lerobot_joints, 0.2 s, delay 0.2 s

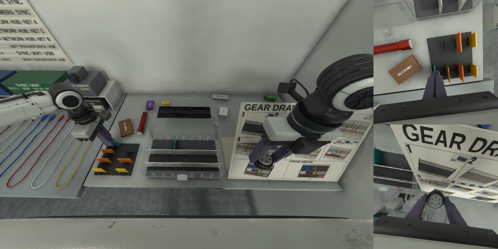R joints 92 66 -83 139 97 -95 74, 299 -234 156, 0 0 -100, 0 -100 0, 56. L joints 79 66 -93 107 82 -79 -50, 423 337 32, 0 0 -100, -100 2 0, 2. Torso joints 395. Base. Head 0 52. Camera 145 0 517, 62 0 -79, 0 -100 0
{"right_j1.pos": 91.7, "right_j2.pos": 65.5, "right_j3.pos": -83.2, "right_j4.pos": 139.0, "right_j5.pos": 96.7, "right_j6.pos": -94.9, "right_j7.pos": 73.8, "right_grip.pos": 44, "left_j1.pos": 79.3, "left_j2.pos": 66.4, "left_j3.pos": -93.3, "left_j4.pos": 106.9, "left_j5.pos": 82.2, "left_j6.pos": -78.6, "left_j7.pos": -49.6, "left_grip.pos": 1, "t1.pos": 395.4, "forward.pos": 0.0, "left.pos": 0.0, "turn_left.pos": 0.0, "pan.pos": 0.1, "tilt.pos": 51.9}

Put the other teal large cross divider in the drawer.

{"right_j1.pos": 91.8, "right_j2.pos": 65.5, "right_j3.pos": -83.2, "right_j4.pos": 139.0, "right_j5.pos": 96.8, "right_j6.pos": -94.9, "right_j7.pos": 73.8, "right_grip.pos": 38, "left_j1.pos": 81.9, "left_j2.pos": 66.5, "left_j3.pos": -91.2, "left_j4.pos": 108.4, "left_j5.pos": 84.2, "left_j6.pos": -82.9, "left_j7.pos": -45.4, "left_grip.pos": 0, "t1.pos": 395.5, "forward.pos": 0.1, "left.pos": 0.0, "turn_left.pos": 0.0, "pan.pos": 0.2, "tilt.pos": 51.9}
